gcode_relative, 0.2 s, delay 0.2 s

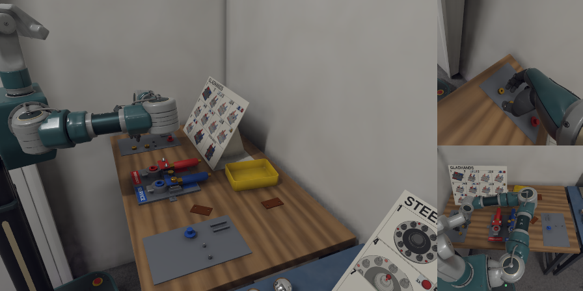R 416 109 955, 0 -1 -100, -7 100 -1, 29, tips 15 25 124, 24 69 125, 7 69 125, -10 40 66, -21 39 59. Base. Camera 51 -1087 1530, 49 74 -46, 83 -56 -1

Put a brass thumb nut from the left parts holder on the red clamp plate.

G91 G1 X-0.2 Y1.2 Z-6.6 A0.0 B-0.2 C1.9 S28.4
